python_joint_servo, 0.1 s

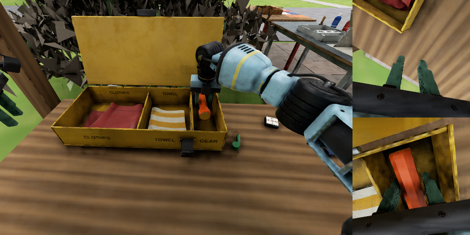R joints 116 22 -79 47 -102 91 -137, 697 -255 67, 6 -3 -100, -33 -94 0, 39. L joints 124 47 -75 84 84 -100 -54, 609 318 191, 17 0 -99, -99 0 -17, 25. Torso joints 352. Base. Head -14 42. Camera 214 -20 460, 72 -18 -67, -24 -97 0
right.servo_j([2.025, 0.383, -1.382, 0.819, -1.784, 1.586, -2.383])
right.gripper.move(0.039)
left.servo_j([2.162, 0.813, -1.304, 1.466, 1.468, -1.738, -0.941])
left.gripper.move(0.025)
torso.move(0.352)
base.move(0.000, 0.000, 0.000)
head.move(-0.244, 0.732)

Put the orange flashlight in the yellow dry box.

right.servo_j([2.010, 0.384, -1.385, 0.818, -1.787, 1.569, -2.384])
right.gripper.move(0.030)
